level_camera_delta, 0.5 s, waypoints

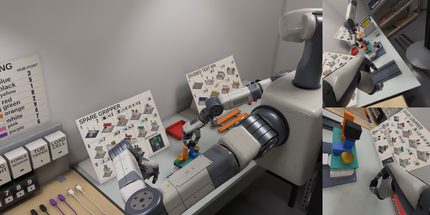R 140 989 1374, 0 100 0, -100 0 -7, 8, tips 16 30 124, 16 62 125, 7 44 67, -9 40 59, -21 40 53. L -44 890 985, 0 100 0, -66 0 -75, 25, tips 15 -19 124, 15 -74 125, 6 -44 74, -10 -40 66, -21 -39 60. Base. Camera 1059, 0 50 87, 100 0 0

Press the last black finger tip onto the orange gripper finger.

R484388426500547500492t504533485i505468484m500501496r499502498l500501499 L500500500500500500499t500500500i500500500m500500499r500500499l500500499 B500500500
